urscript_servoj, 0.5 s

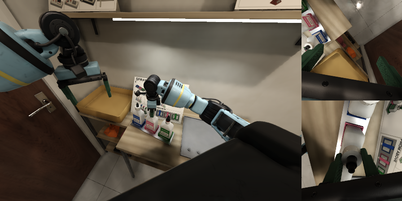R joints 71 31 -56 90 63 -106 162, 505 -199 177, 0 0 -100, 91 -42 0, 36. L joints 108 16 -72 84 -84 111 -110, 467 61 405, 0 0 -100, 0 100 0, 110. Torso joints 505. Base. Camera 109 -32 639, 71 -29 -65, -37 -93 0
servoj([1.2329, 0.5374, -0.9695, 1.5688, 1.1051, -1.8515, 2.8298]) # right
rq_move(171) # right
servoj([1.8922, 0.2875, -1.2542, 1.4624, -1.4739, 1.9324, -1.9271]) # left
rq_move(0) # left
set_torso([0.505])
set_base([0.000, 0.000, 0.0000])

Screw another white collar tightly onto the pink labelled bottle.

servoj([1.2302, 0.5365, -0.9679, 1.5696, 1.1020, -1.8518, 2.8477]) # right
rq_move(136) # right
